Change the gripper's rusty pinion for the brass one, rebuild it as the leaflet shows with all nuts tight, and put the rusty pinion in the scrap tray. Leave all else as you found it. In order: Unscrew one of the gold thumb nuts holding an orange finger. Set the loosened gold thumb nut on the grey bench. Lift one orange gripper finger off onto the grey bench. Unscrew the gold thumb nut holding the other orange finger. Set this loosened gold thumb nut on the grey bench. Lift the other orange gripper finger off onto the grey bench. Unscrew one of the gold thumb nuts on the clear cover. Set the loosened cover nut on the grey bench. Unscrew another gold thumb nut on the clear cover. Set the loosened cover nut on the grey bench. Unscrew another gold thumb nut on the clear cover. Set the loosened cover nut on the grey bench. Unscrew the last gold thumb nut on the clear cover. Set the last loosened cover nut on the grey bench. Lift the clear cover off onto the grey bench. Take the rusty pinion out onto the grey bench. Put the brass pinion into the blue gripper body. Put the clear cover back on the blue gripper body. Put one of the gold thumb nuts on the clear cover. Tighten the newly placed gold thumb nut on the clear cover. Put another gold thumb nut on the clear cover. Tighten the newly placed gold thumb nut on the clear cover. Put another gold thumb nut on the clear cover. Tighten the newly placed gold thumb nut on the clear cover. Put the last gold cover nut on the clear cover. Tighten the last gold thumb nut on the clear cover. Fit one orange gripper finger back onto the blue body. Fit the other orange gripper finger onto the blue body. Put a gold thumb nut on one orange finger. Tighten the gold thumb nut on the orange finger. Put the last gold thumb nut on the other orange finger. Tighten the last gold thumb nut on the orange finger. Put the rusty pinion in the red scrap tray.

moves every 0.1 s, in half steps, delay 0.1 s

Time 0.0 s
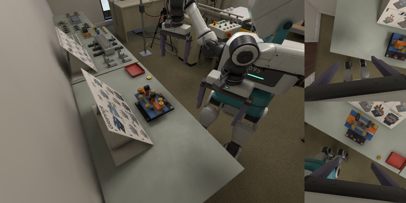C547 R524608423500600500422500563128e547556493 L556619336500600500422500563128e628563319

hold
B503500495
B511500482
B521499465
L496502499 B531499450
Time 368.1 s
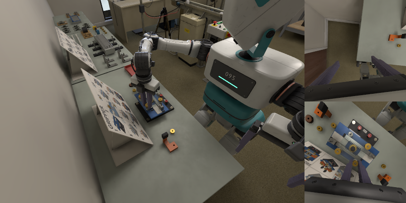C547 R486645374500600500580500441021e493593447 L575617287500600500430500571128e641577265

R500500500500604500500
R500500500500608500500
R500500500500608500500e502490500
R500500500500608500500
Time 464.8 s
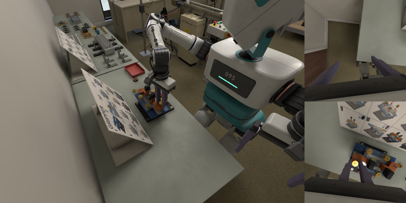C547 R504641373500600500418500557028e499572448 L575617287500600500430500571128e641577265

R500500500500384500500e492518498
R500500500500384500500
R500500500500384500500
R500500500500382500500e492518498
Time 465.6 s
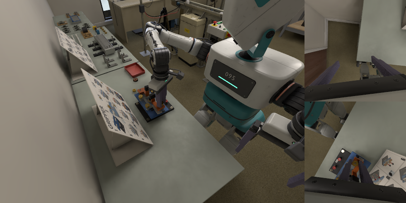C547 R505641373500600500461500408028e496581447 L575617287500600500430500571128e641578265

R500500500500382500500
R500500500500384500500
R500502500500384500500e496514498
R500502500500384500500
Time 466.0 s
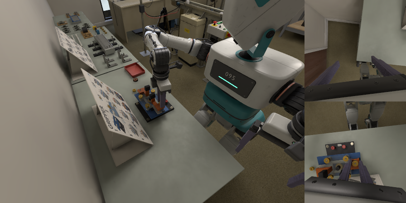C547 R504641373500600500547500412028e495585447 L575617287500600500430500571128e641577265

R500500500500382500500
R500500500500390500500e496512498
R500500500500432500500
hold
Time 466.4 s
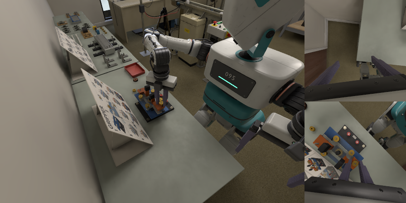C547 R504641373500600500594500466028e494587446 L575617287500600500430500571128e641577265

hold
hold
R500500500500500500472
hold
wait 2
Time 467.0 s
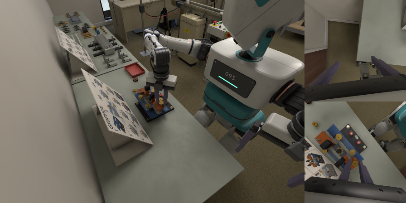C547 R504641373500600500594500467025e494587446 L575617287500600500430500571128e641577265

hold
hold
R500500500500524500500
R500500500500568500500
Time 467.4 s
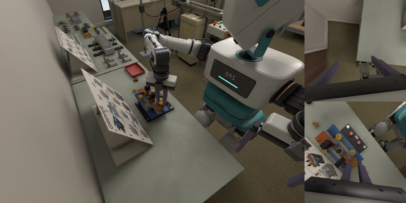C547 R504641373500600500592500460022e494587446 L575617287500600500430500571128e641577265

R500500500500598500500e504486504
R500500500500606500500
R500500500500608500500
R500500500500608500500e506482504
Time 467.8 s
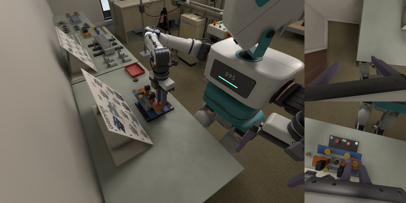C547 R504641373500600500538500407022e495585447 L575617287500600500430500571128e641577265

R500500500500608500500
R500500500500608500500
R500500500500608500500e506482504
R500500500500608502500
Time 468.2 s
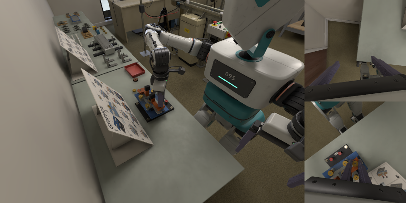C547 R504641373500600500458500409022e496581447 L575617287500600500430500571128e641577265

R500500500500608502500
R500500500500608500500e508480502
R500500500500608500500
R500500500500608500500
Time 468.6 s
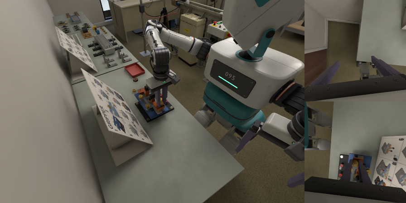C547 R504641373500600500405500469022e497577448 L575617287500600500430500571128e641577265

R500500500500608500500e508480500
R500500500500608500500
R500500500500608500500e510478500
R500500500500608500500
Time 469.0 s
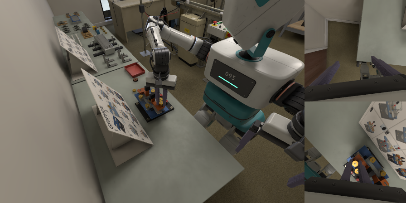C547 R504641373500600500418500557022e499573448 L575617287500600500430500571128e641577265

R500500500500608500500e512478498
R500500500502608500500
R500500500502608500500
R500500500500608500500e514474498
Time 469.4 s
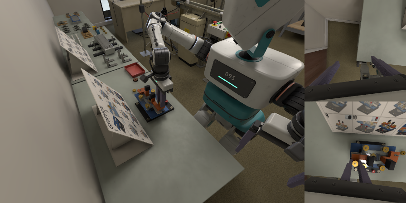C547 R504642373500600500475500597022e501569448 L575617287500600500430500571128e641577265

R500500500500608500500
R500500500500606500500
R500500500500606500500e518474498
R500500500500608500500
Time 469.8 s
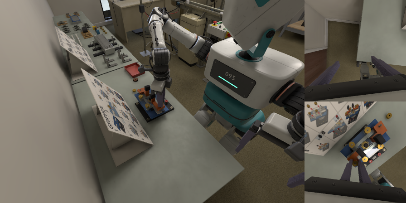C547 R504642373500600500553500585022e505563447 L575617287500600500430500571128e641577265

R500500500500584500510
R500500500500540500507
hold
hold
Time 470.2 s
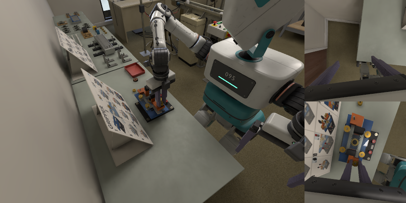C547 R504642373500600500581500558026e507561447 L575617287500600500430500571128e641577265

hold
hold
R500500500500474500500
R500500500500428500500e490514502
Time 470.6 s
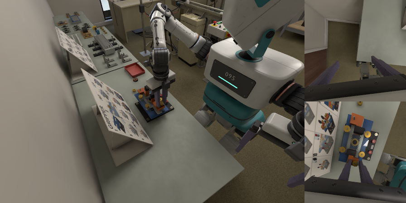C547 R504642373500600500576500565029e506561447 L575617287500600500430500571128e641577265

R500500500500394500500
R500500500500384500500
R500500500500382500500e484524504
R500500500500382500500
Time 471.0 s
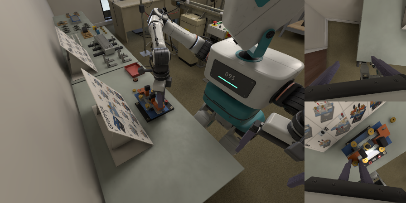C547 R504641373500600500503500600029e502567448 L575617287500600500430500571128e641577265

R500500500500384500500
R500502500500384500500e488524500
R500500500500384500500
R500500500500384500500e490520498
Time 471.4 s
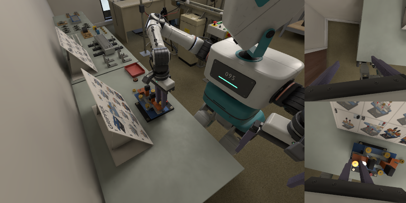C547 R505641373500600500424500566029e500572448 L575617287500600500430500571128e641577265

R498500500500382500500
R500500500500382500500e492518498
R500500500500384500500
R500500500500384502500
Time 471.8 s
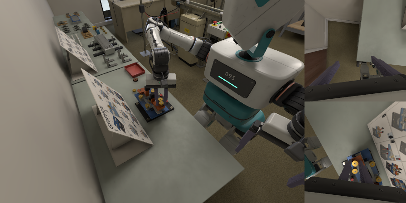C547 R504641373500600500402500483029e498577448 L575617287500600500430500571128e641577265

R500502500500384500500e494514498
R500500500500382500500
R500498500500382500500
R500500500500384500500e494518498
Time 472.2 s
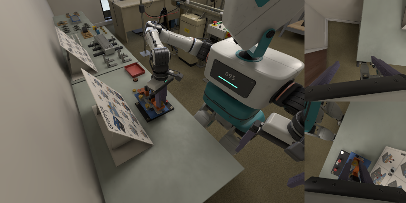C547 R504641373500600500452500413029e496581447 L575617287500600500430500571128e641577265

R500502500500384500500
R500500500500382500500
R500500500500382500500e494516498
R500500500500384500500
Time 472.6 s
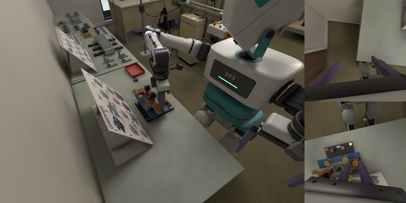C547 R504641373500600500537500407029e495585447 L575617287500600500430500571128e641577265

R500500500500384500500e496512498
R500500500500384500500
R500500500500410500500
R500500500500456500500
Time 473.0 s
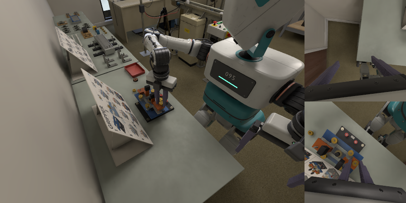C547 R504641373500600500593500462029e494588446 L575617287500600500430500571128e641577265

hold
hold
R500500500500500500471
hold
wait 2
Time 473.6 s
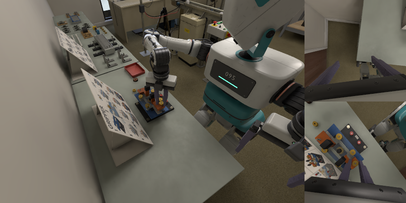C547 R504641373500600500595500468024e494588446 L575617287500600500430500571128e641577265

hold
hold
R500500500500508500500
R500500500500546500500e502492504
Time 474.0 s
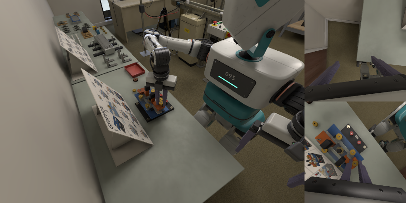C547 R504641373500600500594500465023e494588446 L575617287500600500430500571128e641577265

R500500500500586500500
R500500500500604500500e504486506
R500500500498608500500
R500500500500608500500e506482506
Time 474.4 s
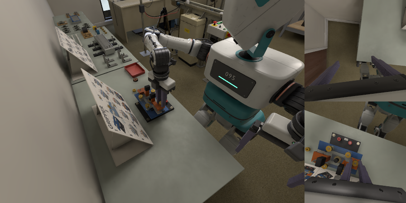C547 R504641373500600500547500412023e494585447 L575617287500600500430500571128e641577265

R500500500500606500500
R500500500500606500500
R500500500500608500500e506482504
R500500500500608500500
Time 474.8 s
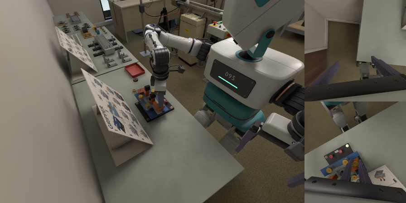C547 R504641373500600500469500405023e496582447 L575617287500600500430500571128e641577265

R500500500500608502500
R500500500500608500500e508480502
R500500500500606500500
R500500500500606500500
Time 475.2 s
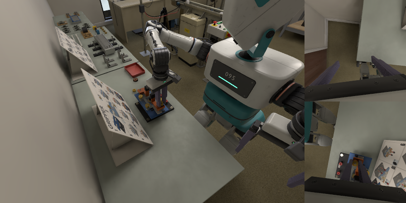C547 R504641373500600500409500458023e497578448 L575617287500600500430500571128e641577265

R500500500500608500500e508480500
R500500500500608500500
R500500500500608502500
R500500500500606500500e510478498
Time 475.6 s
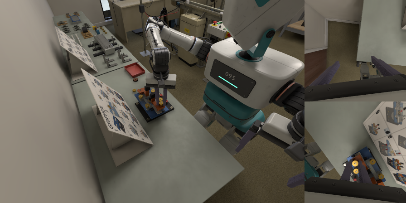C547 R504641373500600500411500546023e499574448 L575617287500600500430500571128e641577265

R500500500500606500500
R500500500502608500500
R500500500500608500500e512478496
R500500500500608500500
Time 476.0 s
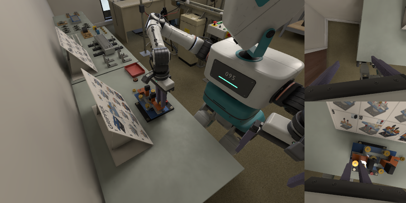C547 R504642373500600500463500593023e501569448 L575617287500600500430500571128e641577265

R500500500500608500500e514474496
R500500500500608500500
R500500500500600500500
R500500500500564500500
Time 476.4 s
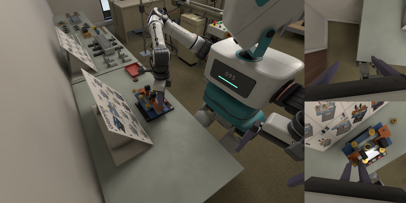C547 R504642373500600500545500589022e504565448 L575617287500600500430500571128e641577265

R500500500
hold
hold
R500500500500530500500e510488496
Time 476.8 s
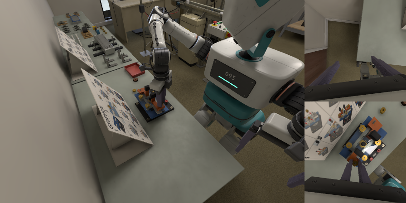C547 R504642373500600500549500587022e504564448 L575617287500600500430500571128e641577265

R500500500500556500500
R500500500500544500500
hold
hold
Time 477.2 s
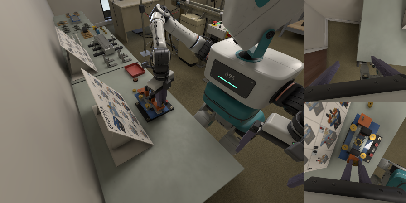C547 R504642373500600500570500572022e506562447 L575617287500600500430500571128e641577265

hold
R500500500500534500500
R500500500500560500500
R500500500500546500500
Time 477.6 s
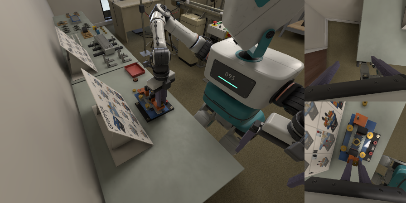C547 R504642373500600500583500555023e506561447 L575617287500600500430500571128e641577265

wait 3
R500500500500502500510
R500500500500502500506
hold
hold
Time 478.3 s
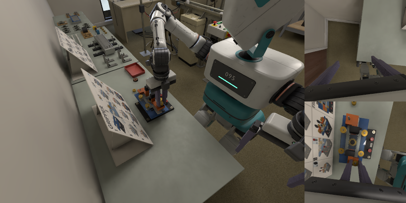C547 R504642373500600500587500549023e507560447 L575617287500600500430500571128e641577265

hold
hold
R500500500500476500500e498500500
R500500500500428500500
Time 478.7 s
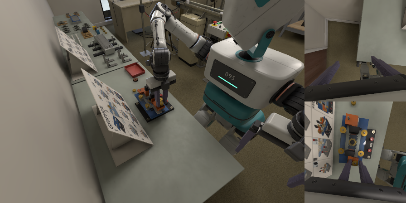C547 R504642373500600500584500555029e507560447 L575617287500600500430500571128e641577265

R500500500500396500500
R500500502500386500500e484526504
R500500500500386500500
R500500500500386500500
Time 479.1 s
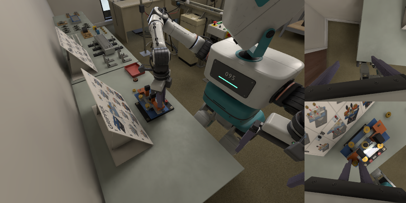C547 R505641373500600500517500599029e503566448 L575617287500600500430500571128e641577265

R500502500500384500500e488522500
R500500500500384500500
R500498500502386500500
R500500500500386500500e490520498
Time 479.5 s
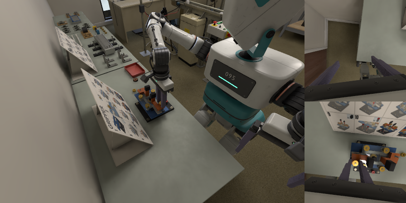C547 R505641373500600500435500576029e500572448 L575617287500600500430500571128e641577265

R500502500500384500500
R500500500500384500500
R500500500500386500500e492518498
R498500500500386502500
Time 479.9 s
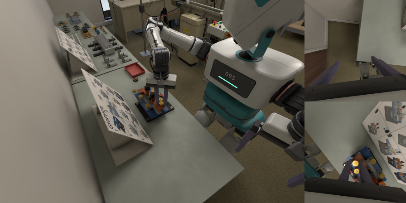C547 R504641373500600500400500499029e498576448 L575617287500600500430500571128e641577265

R500500500500386500500
R500500500500386500500e492518498
R500502500500410500500
R500500500500456500500
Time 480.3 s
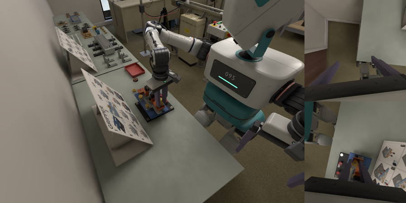C547 R504642373500600500431500428029e496580448 L575617287500600500430500571128e641577265

R500500500
hold
hold
R500500500500500500471
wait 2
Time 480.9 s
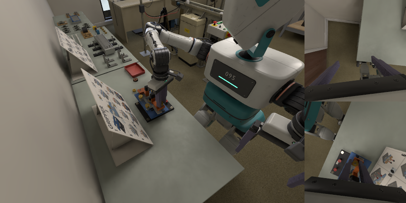C547 R504642373500600500435500424029e496580448 L575617287500600500430500571128e641577265

hold
hold
hold
R500500500500528500500
R500500500500574500500e506486502
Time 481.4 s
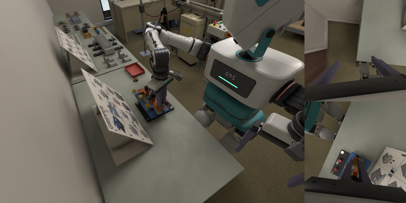C547 R504642373500600500432500426022e496580448 L575617287500600500430500571128e641577265

R500500500500604500500
R500500500500616500500e510478502
R500500500500618500500
R500500500500618500500
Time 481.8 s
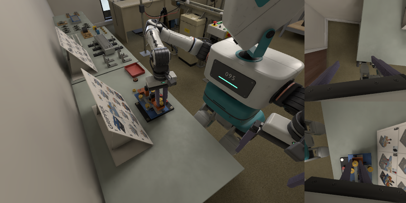C547 R504642373500600500400500493023e498576448 L575617287500600500430500571128e641578265

R500500500500618500500e510476500
R500500500500618500500
R500500500500592500500
R500500500500544500500
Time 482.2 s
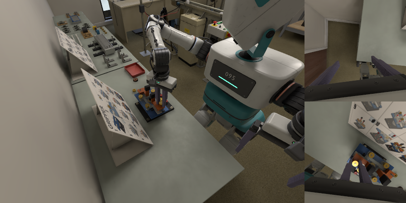C547 R504642373500600500429500571022e500572448 L575617287500600500430500571128e641577265

hold
R500500500500504500500
hold
R500500500500520500500
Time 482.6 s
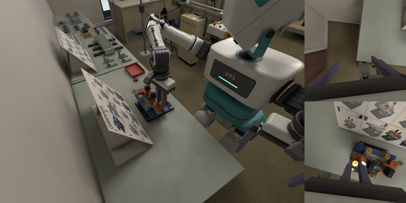C547 R504642373500600500436500577022e500572448 L575617287500600500430500571128e641577265

R500500500500550500500e508486500
R500500500500554500500
R500500500500530500500
hold
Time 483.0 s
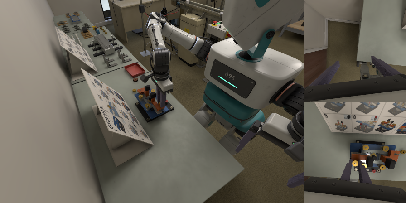C547 R504642373500600500461500592023e501570448 L575617287500600500430500571128e641578265

hold
R500500500500500500510
R500500500500500500506
hold
hold
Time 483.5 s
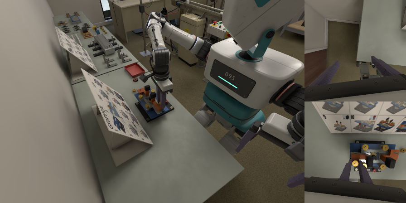C547 R504642373500600500461500592029e501570448 L575617287500600500430500571128e641577265

R500496500
R500474500
R500448500
R500438500
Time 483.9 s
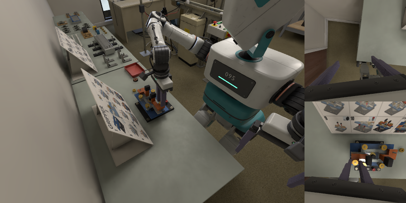C547 R504636373500600500461500592029e502568448 L575617287500600500430500571128e641577265

R500440500500500500500e514476500
R502452500e512478500
R498466504500500500507
R479476526500494500500
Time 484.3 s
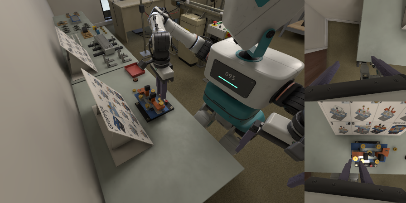C547 R504625373500600500461500592029e504564448 L575617287500600500430500571128e641577265

R457480551500488500500
R444488567500484500500
R442498573500484500500e503524560
R440504575502484500500e505526558
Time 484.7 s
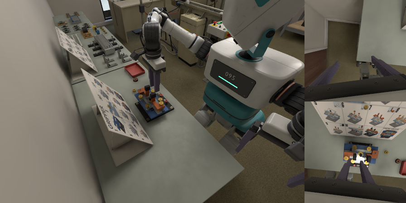C547 R493623387500600499451501587036e504569460 L575617287500600500430500571128e641577265

R438504575502484500500e505528554
R438508575502482500500
R442512573502482500500
R447532565500484502500
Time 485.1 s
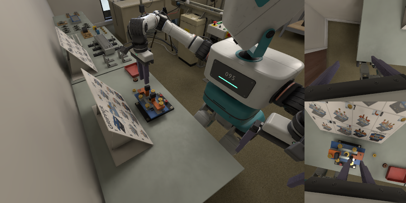C547 R480624403501600500440501580036e505576471 L575617287500600500430500571128e641577265

R453556557500484502500
R459568553502484500500
R461572549502482500500e507534532
R461574547500482502500e509534532
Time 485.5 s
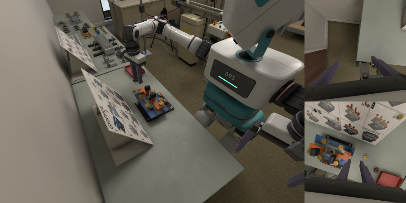C547 R471638415501600500430501572036e506584480 L575617287500600500430500571128e641577265

R463574543500484502500e507532526
R469574539500486502500
R475570531500486500500
R481554524500490500500
